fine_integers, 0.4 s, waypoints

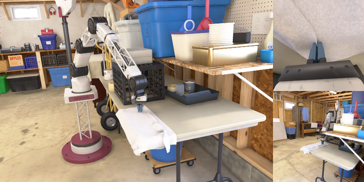R 371 -971 759, 1 0 -100, -90 44 -2, 3. Camera -3 -2274 1270, 25 93 -27, 96 -28 -6
37132,-97089,75897,-16615,26544,-189,257

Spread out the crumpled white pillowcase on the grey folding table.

36181,-97427,77997,-16727,26473,-188,381
